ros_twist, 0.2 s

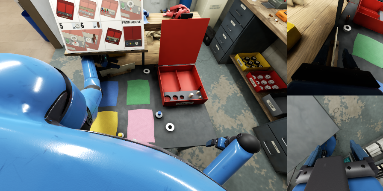R 337 -315 36, 0 0 -100, 0 -100 0, 94. L 596 499 100, 55 -55 -62, -71 -71 0, 50. Base. Head 26 60. Camera 91 29 765, 45 22 -87, 44 -90 0

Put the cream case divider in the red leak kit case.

right_twist: {linear: {x: 0.000, y: 0.000, z: 0.000}, angular: {x: 0.00, y: 0.00, z: 0.00}}
right_gripper: {position: 0.094}
left_twist: {linear: {x: 0.000, y: 0.000, z: 0.000}, angular: {x: 0.00, y: 0.00, z: 0.00}}
left_gripper: {position: 0.060}
cmd_vel: {linear: {x: 0.000, y: 0.000}, angular: {z: 0.00}}
head: {pan: 0.00, tilt: 0.00}
